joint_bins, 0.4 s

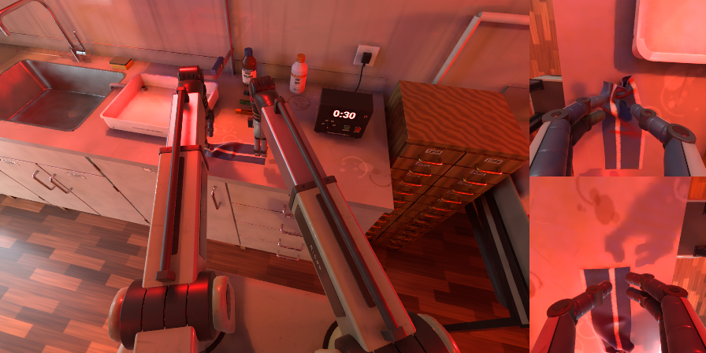R joints -30 94 210 0 -94 -153, 592 146 963, 0 -1 -100, -100 -6 1, 18, tips 0 -16 144, 12 19 146, -12 19 146. L joints 18 95 152 0 -95 162, 591 349 969, 0 0 -100, 100 0 0, 35, tips 0 27 146, 12 -25 147, -12 -25 147. Torso joints 655. Camera 31 16 1615, 56 12 -82, 21 -98 0

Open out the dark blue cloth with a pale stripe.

128 128 128 128 128 128 43 128 127 129 128 127 128 128 127 128 128 128 128 128 128 128 70 128 128 128 128 128 128 128 128 128 128
